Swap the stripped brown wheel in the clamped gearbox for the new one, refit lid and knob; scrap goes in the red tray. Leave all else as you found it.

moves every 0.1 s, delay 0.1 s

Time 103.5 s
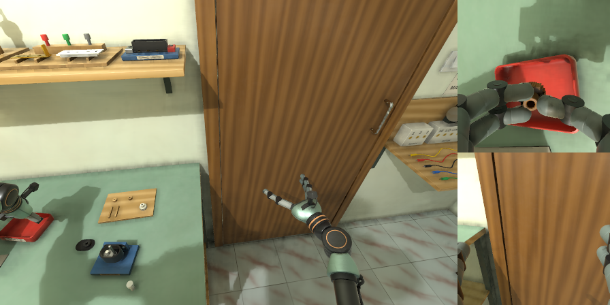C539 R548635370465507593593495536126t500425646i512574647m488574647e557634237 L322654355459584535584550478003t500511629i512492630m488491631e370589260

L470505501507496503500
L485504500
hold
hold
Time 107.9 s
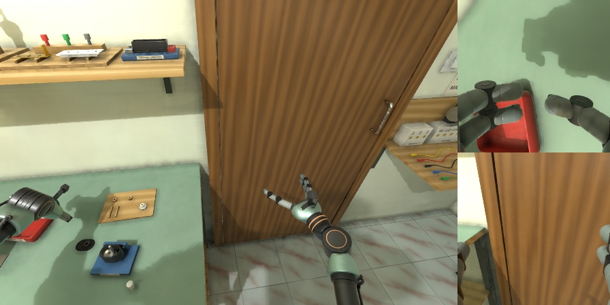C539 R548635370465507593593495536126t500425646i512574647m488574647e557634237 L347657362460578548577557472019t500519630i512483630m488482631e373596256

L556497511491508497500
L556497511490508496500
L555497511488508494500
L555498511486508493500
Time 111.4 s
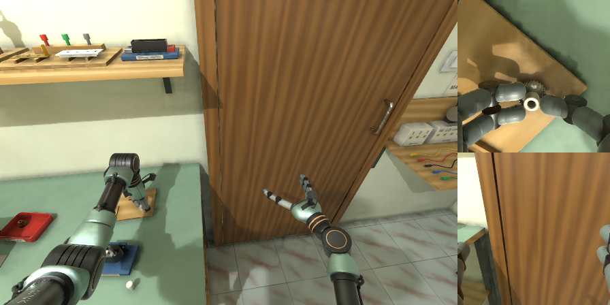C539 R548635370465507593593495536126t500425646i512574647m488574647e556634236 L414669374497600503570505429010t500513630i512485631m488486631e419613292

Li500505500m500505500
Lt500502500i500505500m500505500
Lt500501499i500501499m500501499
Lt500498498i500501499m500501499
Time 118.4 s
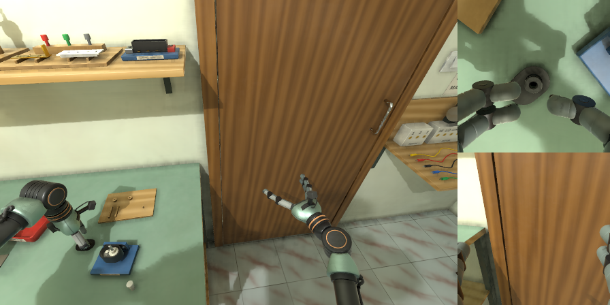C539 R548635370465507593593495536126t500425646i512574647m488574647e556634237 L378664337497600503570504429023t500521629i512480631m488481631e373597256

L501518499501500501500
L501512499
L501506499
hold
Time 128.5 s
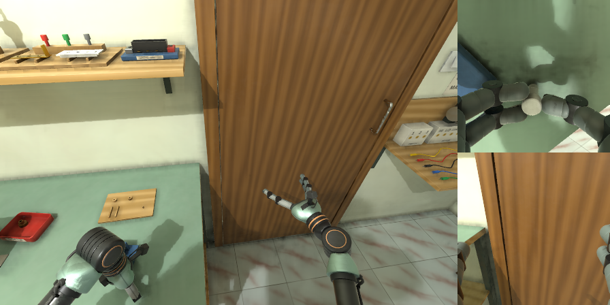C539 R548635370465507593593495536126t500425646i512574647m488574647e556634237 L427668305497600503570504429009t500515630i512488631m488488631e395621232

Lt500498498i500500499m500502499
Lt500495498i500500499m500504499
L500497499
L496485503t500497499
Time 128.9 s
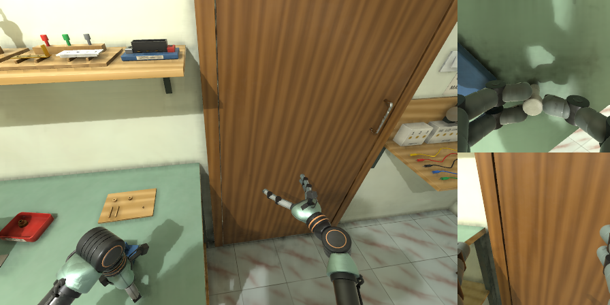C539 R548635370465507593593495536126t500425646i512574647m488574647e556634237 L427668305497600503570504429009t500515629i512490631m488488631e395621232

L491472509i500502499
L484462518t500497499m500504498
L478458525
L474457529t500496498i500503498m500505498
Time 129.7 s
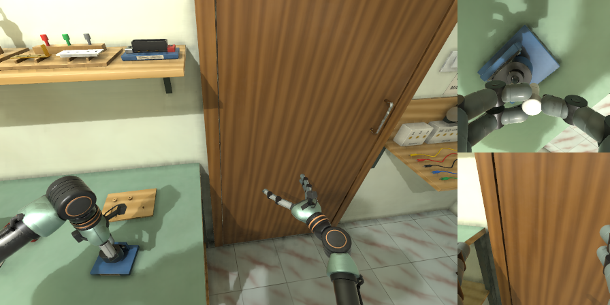C539 R548635370465507593593495536126t500425646i512574647m488574647e556634237 L413643321497600503570504429008t500514629i512490630m488488631e370593254

L496497503
Lm500506497
hold
hold
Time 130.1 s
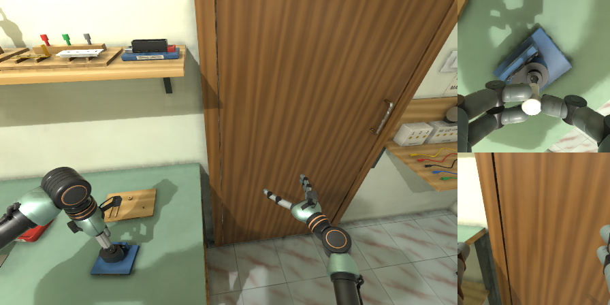C539 R548635370465507593593495536126t500425646i512574647m488574647e556634237 L410642324497600503570504429007t500514630i512490630m488488631e370591256

L501501499500500502500
L501502499499500503500
L501503499
L501503499500500502500
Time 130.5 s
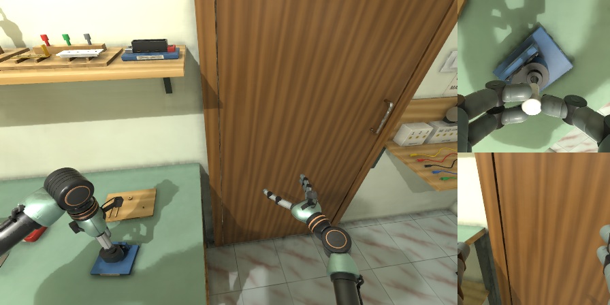C539 R548635370465507593593495536126t500425646i512574647m488574647e556634237 L410643324495600502570505429007t500514630i512490630m488488631e373596256

L500503498
L500503498
L500504498
L501505499
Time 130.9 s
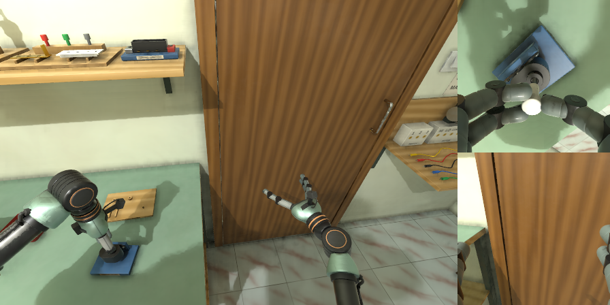C539 R548635370465507593593495536126t500425646i512574647m488574647e556634237 L410644324493600502570506429007t500514630i512490630m488488631e374599255

L501505499
L501504499
L500503499
hold
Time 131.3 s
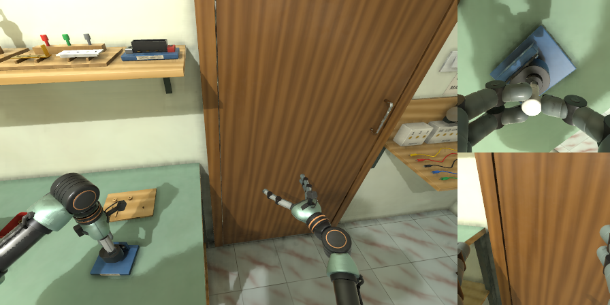C539 R548635370465507593593495536126t500425646i512574647m488574647e556634237 L410646324493600502570506429007t500514629i512490630m488489630e376601255

L500500499
L500499499
hold
hold
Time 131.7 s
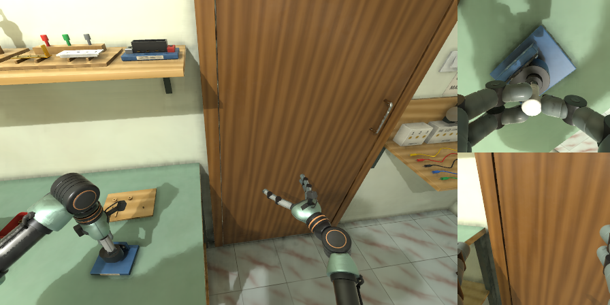C539 R548635370465507593593495536126t500425646i512574647m488574647e556634237 L410646325493600502570506429007t500514629i512490630m488489630e376601255

hold
Lt500498499i500502499m500503498
Lt500500499i500501500m500501500
L500499499t500501500i500499500m500500501
L500498499t500499500i500499500m500501500
L500496499t500499500i500500499m500501500
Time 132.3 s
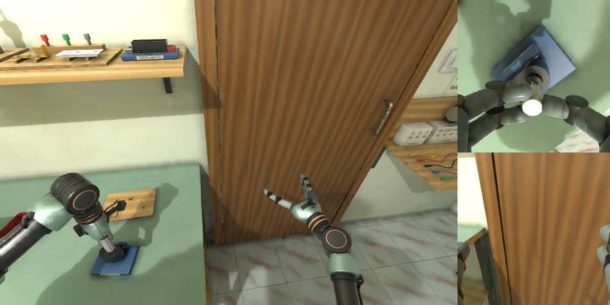C539 R548635370465507593593495536126t500425646i512574647m488574647e556634237 L410646324493600502570506429008t500515629i512490630m488488631e376601255

L500495499i500501500
Lm500501499
L501497498t500498499
hold
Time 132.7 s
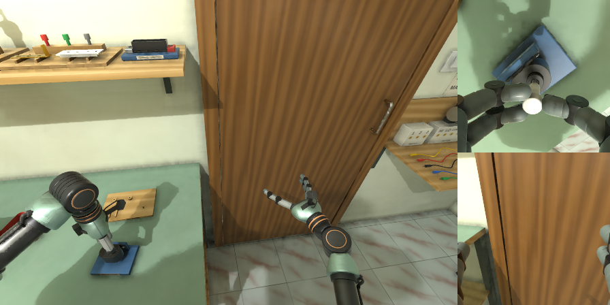C539 R548635370465507593593495536126t500425646i512574647m488574647e556634237 L410645324493600502570506429009t500515630i512490630m488488631e375600255

Li500501499
Lt500498499
Lt500507499i500490499m500492498
Lt500510500i500487499m500490498
Li500488500m500490499
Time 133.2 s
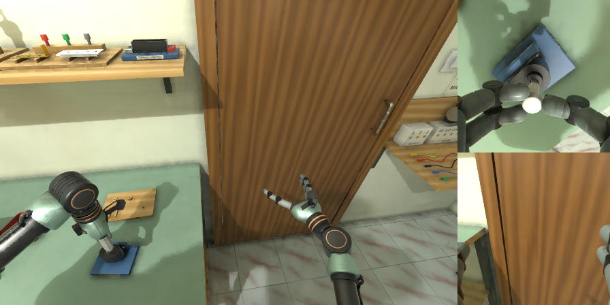C539 R548635370465507593593495536126t500425646i512574647m488574647e556634237 L410645324493600502570506429015t500518629i512486630m488485630e375600255

Lt500503500i500495501m500496501
Li500500501
hold
L501494499t500499500
L501484499
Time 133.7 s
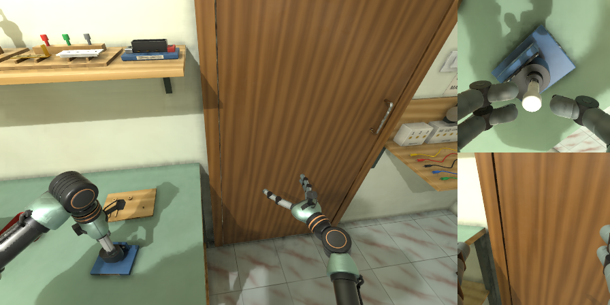C539 R548635370465507593593495536126t500425646i512574647m488574647e556634237 L410645324493600502570506429027t500523629i512479631m488478630e375600255

L501476501503500501500
L503473504508500502500
L506478507513500504500
L507486508515500506500
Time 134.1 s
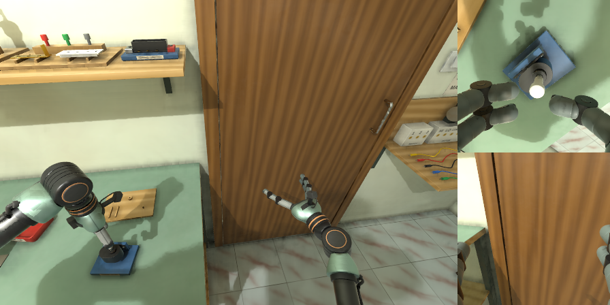C539 R548635370465507593593495536126t500425646i512574647m488574647e556634237 L411636326491599510570513430026t500522629i512479631m488478630e370592257

L508492509516500506500
L508495510517500506500
L507496510517500506500
L507496510517500506500
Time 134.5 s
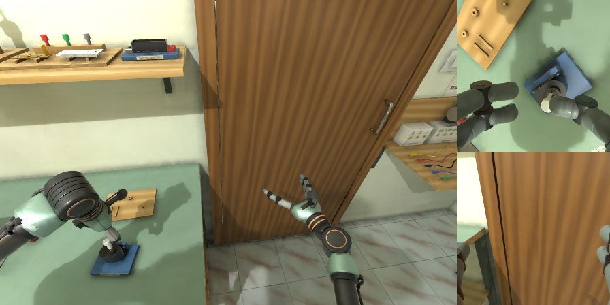C539 R548635370465507593593495536126t500425646i512574647m488574647e556634237 L413633331483593533568535436026t500522629i512479631m488478630e371593255

L507496511517500506500
L507496510517500506500
L507496510517500506500
L507496510517500506500
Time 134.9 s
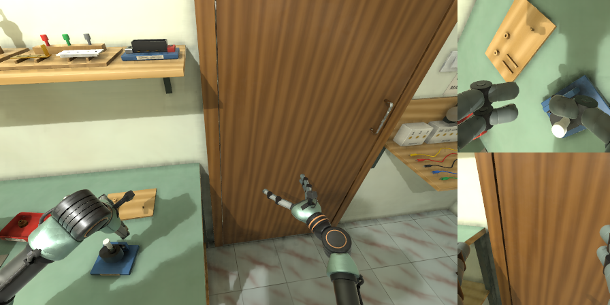C539 R548635370465507593593495536126t500425646i512574647m488574647e556634237 L416631337476580554564555447026t500522629i512479631m488478630e380608249

L507496511517500506500
L507497510517500507500
L506497509516500507500
L505497507513500505500
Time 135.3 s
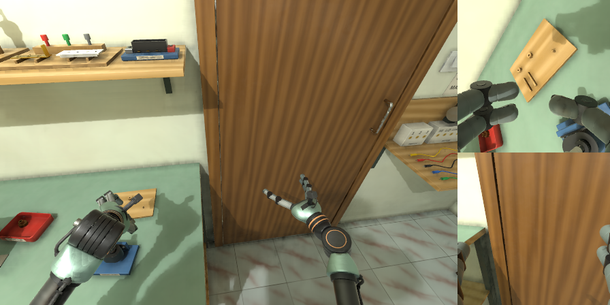C539 R548635370465507593593495536126t500425646i512574647m488574647e556634237 L419630342470563572559572462026t500522629i512479631m488478630e397623239

L503497504508500503500
L501498502504500502500
L500499500
hold
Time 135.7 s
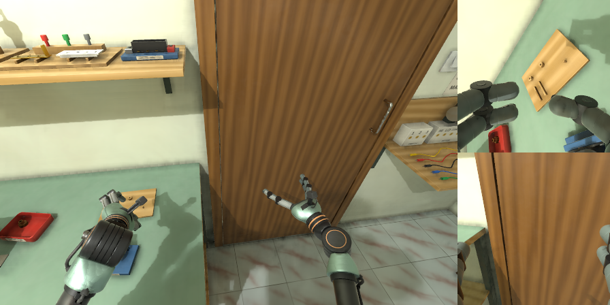C539 R548635370465507593593495536126t500425646i512574647m488574647e556634237 L420629344467554577555577469026t500522629i512479631m488478630e408629233

hold
hold
hold
hold
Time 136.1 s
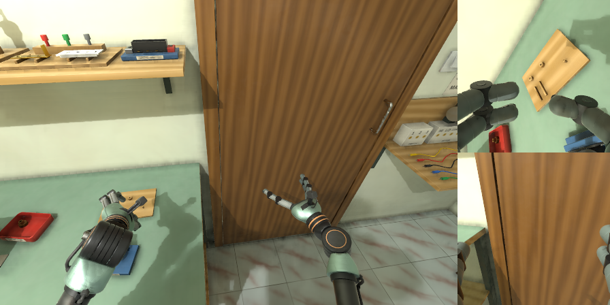C539 R548635370465507593593495536126t500425646i512574647m488574647e556634237 L420629344467554577555578469026t500522629i512479631m488478630e408629233

hold
hold
hold
hold
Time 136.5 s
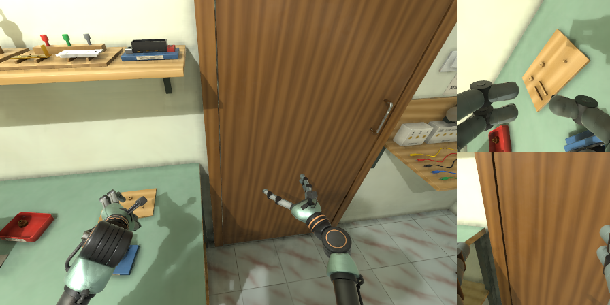C539 R548635370465507593593495536126t500425646i512574647m488574647e556634237 L420629344467554577555577469026t500522629i512479631m488478630e408629233

done
